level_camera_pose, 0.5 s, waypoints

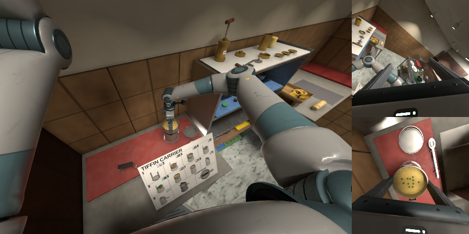R -36 654 510, 0 100 0, 5 0 -100, 114. L 10 -182 218, 97 24 2, 21 -77 -60, 128. Head -15 48. Camera 808, 0 75 67, 100 0 0
R491664378500600500505500400114 L503455305597524502521423440128 E500500

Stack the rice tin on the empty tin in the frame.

R491664378500600500505500400104 L503455304597525502521423440128
